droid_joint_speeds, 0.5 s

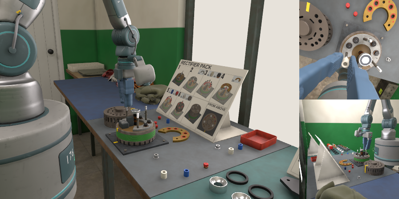R joints -39 24 132 -3 24 -164, 338 241 139, 1 -2 -100, 42 -91 2, 16. Torso joints 255. Camera 328 -631 399, 10 96 -27, 99 -11 0

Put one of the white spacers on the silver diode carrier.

[0.00, 0.04, 0.00, 0.00, -0.04, 0.00, 0.88, 0.000]
